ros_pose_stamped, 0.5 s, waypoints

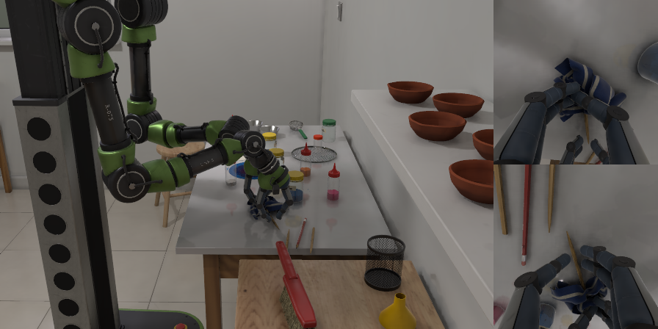R 483 -5 34, 0 0 -100, -98 -19 0, 14, tips 0 -16 145, 12 15 147, -12 15 146. L 435 102 30, 1 0 -100, 99 14 1, 0, tips 0 2 141, 12 -3 143, -12 -7 145. Base. Camera 507 -1347 728, -7 93 -37, 100 7 -1
right_pose: {position: {x: 0.4827, y: -0.0047, z: 0.0341}, orientation: {x: -0.771, y: 0.637, z: 0.000, w: 0.001}}
right_gripper: {position: 0.0141}
right_thumb: {thumb_x: 0.0000, thumb_y: -0.0162, thumb_z: 0.1454}
right_index: {index_x: 0.0115, index_y: 0.0150, index_z: 0.1467}
right_middle: {middle_x: -0.0115, middle_y: 0.0149, middle_z: 0.1465}
left_pose: {position: {x: 0.4352, y: 0.1025, z: 0.0300}, orientation: {x: 0.658, y: 0.753, z: 0.000, w: 0.004}}
left_gripper: {position: 0.0000}
left_thumb: {thumb_x: 0.0000, thumb_y: 0.0018, thumb_z: 0.1409}
left_index: {index_x: 0.0115, index_y: -0.0026, index_z: 0.1432}
left_middle: {middle_x: -0.0115, middle_y: -0.0071, middle_z: 0.1454}
base: {forward: 0.0000, left: 0.0000, turn_left: 0.000}

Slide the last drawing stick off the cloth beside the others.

right_pose: {position: {x: 0.4825, y: 0.0037, z: 0.0309}, orientation: {x: -0.793, y: 0.609, z: 0.001, w: -0.001}}
right_thumb: {thumb_x: 0.0000, thumb_y: -0.0156, thumb_z: 0.1457}
right_index: {index_x: 0.0115, index_y: 0.0154, index_z: 0.1465}
right_middle: {middle_x: -0.0115, middle_y: 0.0146, middle_z: 0.1465}
left_pose: {position: {x: 0.4332, y: 0.1145, z: 0.0305}, orientation: {x: 0.654, y: 0.757, z: -0.001, w: -0.001}}
left_thumb: {thumb_x: 0.0000, thumb_y: -0.0100, thumb_z: 0.1346}
left_index: {index_x: 0.0115, index_y: 0.0066, index_z: 0.1387}
left_middle: {middle_x: -0.0115, middle_y: 0.0077, middle_z: 0.1380}
base: {forward: 0.0000, left: -0.0001, turn_left: 0.000}
